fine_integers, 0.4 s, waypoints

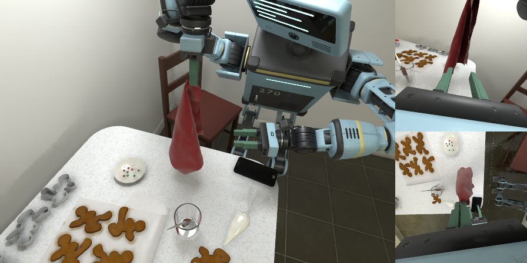R 540 -280 401, 10 3 -99, -99 -13 -10, 2. L 501 -137 191, 19 -98 -10, -98 -19 -1, 40. Camera 1030 -127 722, -68 -19 -70, -30 95 4
53999,-28004,40127,-22908,20164,-894,171,50114,-13748,19134,14275,-11902,12926,3989

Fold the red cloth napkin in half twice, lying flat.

53967,-28024,40134,-22913,20159,-896,292,49215,-17264,18768,14556,-11056,13870,3287
